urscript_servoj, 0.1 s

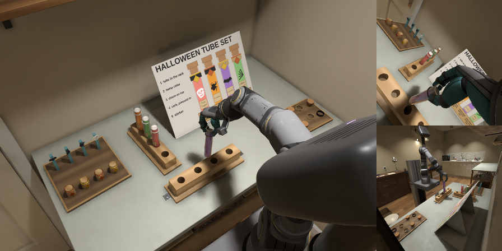R joints 45 -9 24 127 40 35 -58, 430 -67 213, 0 0 -100, 99 17 0, 18, tips 13 22 104, 21 51 105, 5 53 105. Torso joints 593. Base. Camera -75 363 960, 55 -38 -74, -57 -82 0
servoj([0.7899, -0.1588, 0.4103, 2.2104, 0.6931, 0.6117, -1.0179])
rq_move(198)
set_thumb([0.013, 0.022, 0.104])
set_index([0.021, 0.051, 0.105])
set_middle([0.005, 0.053, 0.105])
set_torso([0.593])
set_base([0.000, 0.000, 0.0000])

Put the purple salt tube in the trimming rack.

servoj([0.8275, -0.2420, 0.4404, 2.3075, 0.6413, 0.5072, -0.8049])
rq_move(245)
set_thumb([0.014, 0.033, 0.101])
set_index([0.019, 0.045, 0.103])
set_middle([0.005, 0.048, 0.103])
